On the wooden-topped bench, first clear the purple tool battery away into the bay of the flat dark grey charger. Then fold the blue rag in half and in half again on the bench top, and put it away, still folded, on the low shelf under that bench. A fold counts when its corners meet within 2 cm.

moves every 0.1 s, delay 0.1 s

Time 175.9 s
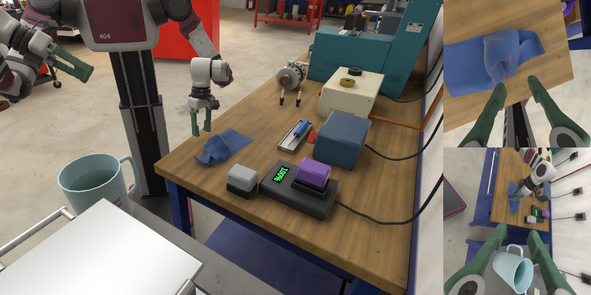C536 R413565419576563516559444442040e347579434 L484628445498599484436487425045e501597506

hold
hold
hold
L501505499500500500484
L503511498
L503516498
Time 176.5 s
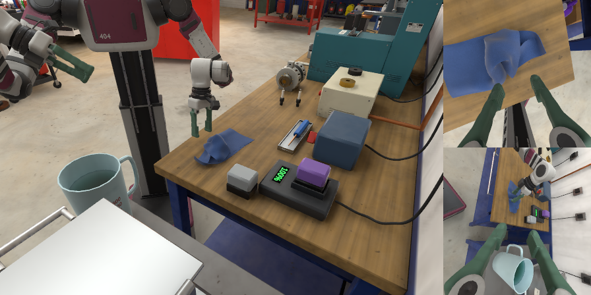C536 R413565419576563516559444442040e347579434 L484629445498599484436487424050e501598506

L503518498
L502519499502498498500
L501519500505496496500
L500516500506495495500
L500512500505495496500
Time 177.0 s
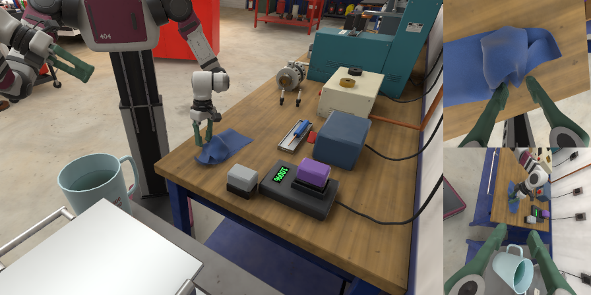C536 R413565419576563516559444443040e347579434 L486639444501599488438491422034e495601507

L500506500
L500502501501499499490
L501500501500500499490
L500500500500500500490
L500500500500500500500
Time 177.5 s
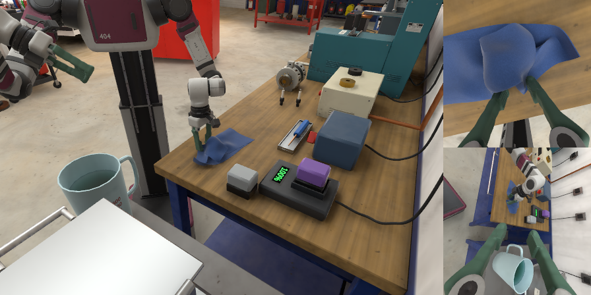C536 R413565419576563516559444442040e347579434 L486642444506600493441498419034e491603505

L500500500500500500490
L500500500500500500493
hold
hold
hold
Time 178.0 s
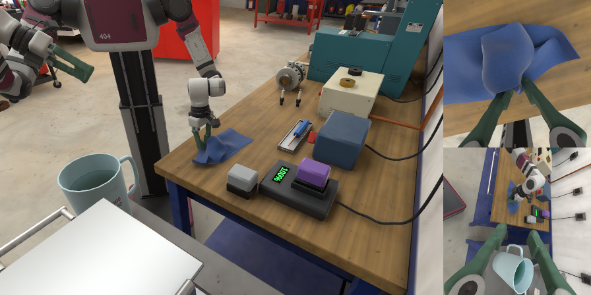C536 R413565419576563516559444442040e347579434 L486642444506600493442498419018e491603505

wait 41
L500500500500500500491
L500500500500500500491
L500500500500500500491
hold
L500499500500500500494
